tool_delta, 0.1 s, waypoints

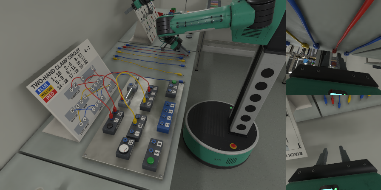R -107 423 1393, -78 59 23, -29 0 -96, 40. L 302 660 1240, 78 59 -23, 29 0 96, 23. Base. Camera 684, 0 65 76, 100 1 0

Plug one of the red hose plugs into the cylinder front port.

R500500500 L505500504500500500500 B500500500
